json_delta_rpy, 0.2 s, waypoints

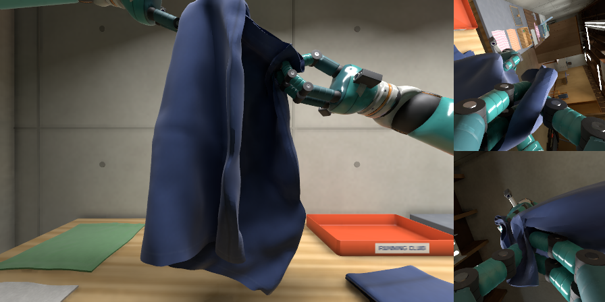R 506 -110 462, 4 94 35, -20 35 -91, 0, tips 0 -11 147, 12 8 148, -12 5 147. L 500 38 565, 1 -97 -25, -34 -24 91, 0, tips 0 11 146, 12 -5 147, -12 -5 147. Base. Head 0 0. Camera 198 0 315, 100 0 0, 0 -100 0

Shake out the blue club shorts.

{"right": {"position": {"x": 2.8, "y": -8.1, "z": 19.6}, "rotation": {"roll": -5.7, "pitch": 3.8, "yaw": 0.1}, "thumb": {"thumb_x": 0.0, "thumb_y": 34.6, "thumb_z": -22.3}, "index": {"index_x": 0.0, "index_y": -26.3, "index_z": -15.0}, "middle": {"middle_x": 0.0, "middle_y": -26.3, "middle_z": -15.8}}, "left": {"position": {"x": 0.3, "y": 2.0, "z": -6.0}, "rotation": {"roll": 1.5, "pitch": 0.0, "yaw": 1.5}, "thumb": {"thumb_x": 0.0, "thumb_y": -31.9, "thumb_z": -19.8}, "index": {"index_x": 0.0, "index_y": 26.3, "index_z": -15.1}, "middle": {"middle_x": 0.0, "middle_y": 24.5, "middle_z": -14.6}}, "base": {"forward": -0.1, "left": 0.5, "turn_left": 0.0}, "head": {"pan": 0.0, "tilt": 0.2}}
